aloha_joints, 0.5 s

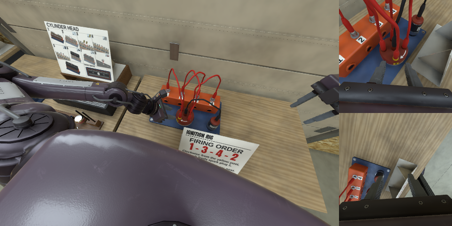R joints 142 50 -141 99 -78 37 3, 466 -319 1161, -8 12 -99, -82 -57 0, 54. L joints 63 79 -96 136 -23 -21 72, 385 126 984, 43 -51 -75, -77 -64 0, 42. Torso joints 823. Base. Camera 115 25 1516, 44 18 -88, 38 -93 0
[1.091, 1.385, -1.679, 2.372, -0.410, -0.360, 1.264, 0.38, 2.483, 0.875, -2.466, 1.721, -1.360, 0.651, 0.046, 0.50, 0.823, 0.000, 0.000, 0.000]

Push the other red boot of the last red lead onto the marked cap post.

[1.084, 1.681, -1.654, 2.452, -0.439, -0.166, 1.157, 0.55, 2.482, 0.873, -2.466, 1.719, -1.359, 0.651, 0.046, 0.50, 0.823, 0.000, 0.000, 0.000]
